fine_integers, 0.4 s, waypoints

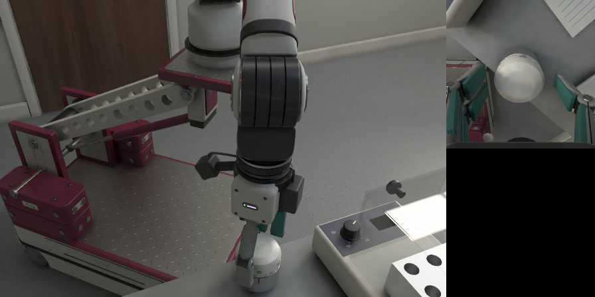R 610 -564 57, 0 0 -100, 0 -100 0, 86. Camera 725 -945 521, -32 74 -59, 92 39 -1
60987,-56377,5704,-31387,-6,46,8597

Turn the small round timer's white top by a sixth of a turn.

61023,-56401,5663,-31387,-5,52,5194
